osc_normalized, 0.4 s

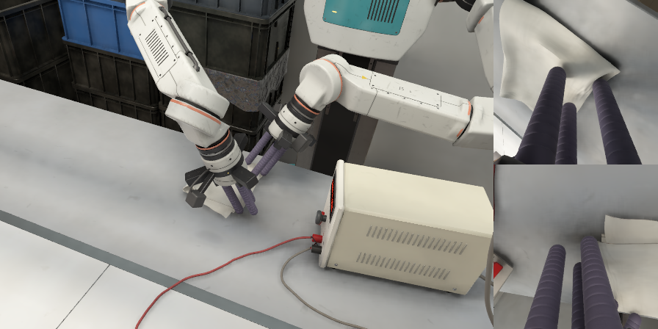R 610 -95 23, -20 36 -91, 45 -80 -41, 20. L 493 -120 25, 28 -42 -87, -55 67 -50, 34. Camera 1152 67 569, -75 -24 -62, -36 93 8

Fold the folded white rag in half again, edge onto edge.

[0.001, -0.022, 0.105, 0.000, 0.000, 0.000, 0.65, 0.002, 0.002, 0.035, 0.000, 0.000, 0.000, 0.41]
